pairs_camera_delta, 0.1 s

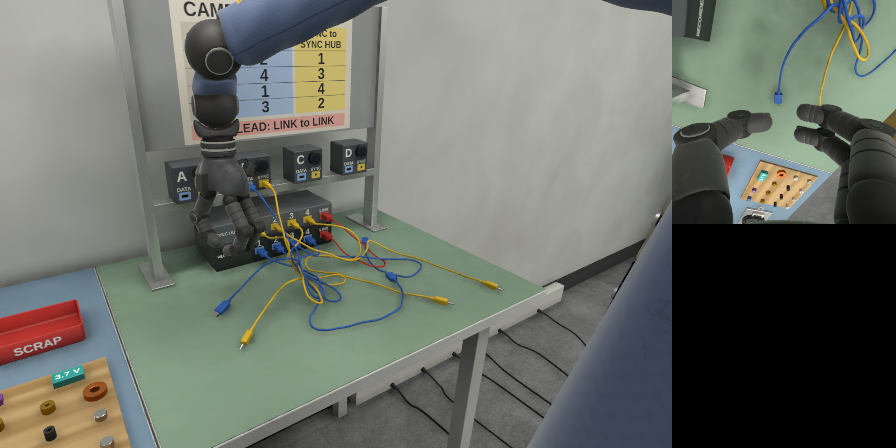R -207 48 834, -1 95 31, 83 18 -53, 27, tips 0 -26 159, 15 24 160, -15 24 160. Base. Camera 1296, 2 -93 -38

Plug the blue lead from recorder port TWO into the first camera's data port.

position x=-14 y=+37 z=+9 rotation rx=+0.2 ry=-13.8 rz=-3.2 thumb thumb_x=+0 thumb_y=+0 thumb_z=+0 index index_x=+0 index_y=+0 index_z=+0 middle middle_x=+0 middle_y=+0 middle_z=+0 | base forward=+0 left=+0 turn_left=+0.0
